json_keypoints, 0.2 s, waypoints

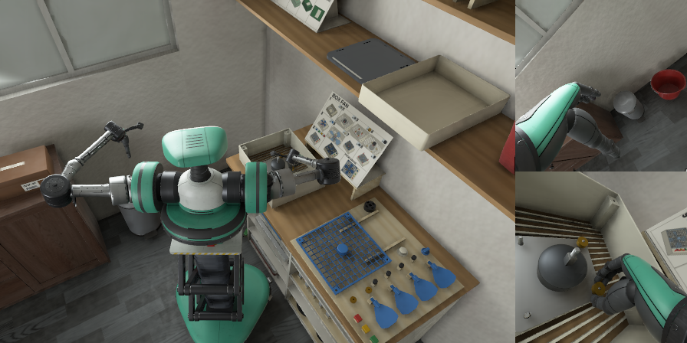R 501 -388 811, 1 0 -100, 96 -29 1, 23, tips 15 28 125, 24 65 126, 6 65 126, -10 40 66, -22 39 59. L 365 405 1096, 0 0 -100, -91 -42 0, 96, tips 15 12 123, 21 -106 124, 4 -106 125, -13 -107 122, -28 -104 102. Base. Camera -839 -221 2271, 67 1 -74, 1 -100 -1
{"right": {"points": [500.3, -387.6, 931.4, 480.5, -381.4, 811.3, 521.4, -393.7, 811.5], "thumb": [15.2, 27.6, 124.7], "index": [23.7, 65.3, 125.6], "middle": [6.3, 65.3, 125.7], "ring": [-9.8, 40.4, 66.0], "little": [-21.6, 38.9, 59.5]}, "left": {"points": [364.9, 404.6, 1215.7, 312.7, 380.2, 1095.5, 417.7, 429.5, 1095.9], "thumb": [15.1, 12.0, 123.1], "index": [21.1, -105.7, 124.2], "middle": [4.0, -106.2, 125.3], "ring": [-12.5, -106.9, 121.5], "little": [-28.1, -104.4, 102.2]}, "base": [0.0, 0.0, 0.000]}

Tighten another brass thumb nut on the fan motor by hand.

{"right": {"points": [500.3, -389.6, 931.4, 486.4, -383.1, 811.3, 515.6, -396.0, 811.5], "thumb": [16.2, 37.6, 122.7], "index": [22.7, 60.3, 124.6], "middle": [6.3, 61.3, 123.7], "ring": [-9.8, 40.4, 65.0], "little": [-20.6, 38.9, 58.5]}, "left": {"points": [364.1, 404.7, 1215.7, 312.6, 380.3, 1095.2, 417.8, 429.2, 1096.2]}, "base": [0.1, 0.0, -0.001]}
